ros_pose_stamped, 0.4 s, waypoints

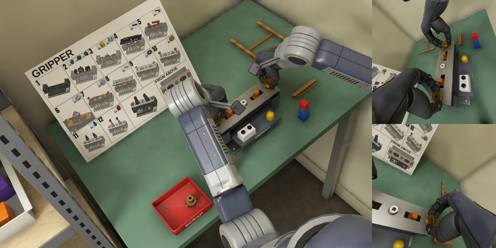R 571 -154 114, 0 0 -100, 97 -24 0, 17, tips 15 30 124, 24 62 126, 7 62 125, -10 43 56, -22 42 51. L 572 26 115, 0 1 -100, -56 83 1, 17, tips 15 -29 124, 25 -61 126, 5 -61 125, -10 -43 56, -22 -42 51. Base. Camera 37 369 940, 55 -26 -79, -60 -79 -16
right_pose: {position: {x: 0.5713, y: -0.1537, z: 0.1138}, orientation: {x: -0.788, y: -0.616, z: 0.000, w: 0.003}}
right_gripper: {position: 0.0174}
right_thumb: {thumb_x: 0.0149, thumb_y: 0.0299, thumb_z: 0.1238}
right_index: {index_x: 0.0244, index_y: 0.0622, index_z: 0.1255}
right_middle: {middle_x: 0.0065, middle_y: 0.0623, middle_z: 0.1251}
right_ring: {ring_x: -0.0100, ring_y: 0.0428, ring_z: 0.0559}
right_little: {little_x: -0.0218, little_y: 0.0415, little_z: 0.0512}
left_pose: {position: {x: 0.5723, y: 0.0264, z: 0.1145}, orientation: {x: -0.292, y: 0.956, z: 0.004, w: 0.003}}
left_gripper: {position: 0.0174}
left_thumb: {thumb_x: 0.0153, thumb_y: -0.0288, thumb_z: 0.1241}
left_index: {index_x: 0.0246, index_y: -0.0614, index_z: 0.1255}
left_middle: {middle_x: 0.0055, middle_y: -0.0609, middle_z: 0.1254}
left_ring: {ring_x: -0.0100, ring_y: -0.0431, ring_z: 0.0559}
left_little: {little_x: -0.0217, little_y: -0.0415, little_z: 0.0506}
base: {forward: 0.0000, left: 0.0000, turn_left: 0.000}

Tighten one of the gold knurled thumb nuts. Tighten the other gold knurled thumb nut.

right_pose: {position: {x: 0.5712, y: -0.1538, z: 0.1129}, orientation: {x: -0.976, y: -0.219, z: 0.001, w: 0.001}}
right_gripper: {position: 0.0027}
right_thumb: {thumb_x: 0.0178, thumb_y: 0.0434, thumb_z: 0.1201}
right_index: {index_x: 0.0222, index_y: 0.0539, index_z: 0.1223}
right_middle: {middle_x: 0.0055, middle_y: 0.0548, middle_z: 0.1219}
right_ring: {ring_x: -0.0102, ring_y: 0.0431, ring_z: 0.0557}
right_little: {little_x: -0.0214, little_y: 0.0415, little_z: 0.0512}
left_pose: {position: {x: 0.5730, y: 0.0283, z: 0.1138}, orientation: {x: 0.145, y: 0.989, z: -0.001, w: -0.001}}
left_gripper: {position: 0.0028}
left_thumb: {thumb_x: 0.0153, thumb_y: -0.0418, thumb_z: 0.1201}
left_index: {index_x: 0.0227, index_y: -0.0518, index_z: 0.1224}
left_middle: {middle_x: 0.0055, middle_y: -0.0539, middle_z: 0.1224}
left_ring: {ring_x: -0.0101, ring_y: -0.0434, ring_z: 0.0557}
left_little: {little_x: -0.0213, little_y: -0.0415, little_z: 0.0506}
base: {forward: -0.0001, left: 0.0001, turn_left: 0.001}
